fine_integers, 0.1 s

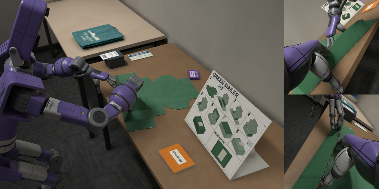R 582 -46 796, -5 4 -100, 18 98 3, 96, tips 16 -9 123, 21 106 124, 4 107 125, -13 107 122. L 509 83 830, 24 -17 -96, -78 55 -29, 96, tips 15 12 123, 21 -106 124, 4 -106 125, -13 -107 121. Base. Camera 131 -1379 1818, 31 76 -57, 91 -41 -7
58248,-4613,79593,-2748,-30734,-499,9600,1555,-875,12312,2109,10566,12423,370,10655,12506,-1253,10671,12162,50938,8318,82969,-13752,26390,-3947,9600,1505,1233,12297,2109,-10571,12422,406,-10640,12549,-1256,-10700,12125,0,0,0

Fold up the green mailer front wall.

58151,-4704,78799,-2760,-30594,-114,9600,1611,-690,12359,2112,10562,12425,315,10426,12627,-1256,10666,12164,50305,8589,83027,-13773,26401,-3933,9600,1508,1202,12308,2108,-10569,12422,400,-10623,12529,-1300,-11185,12030,10,-1,1
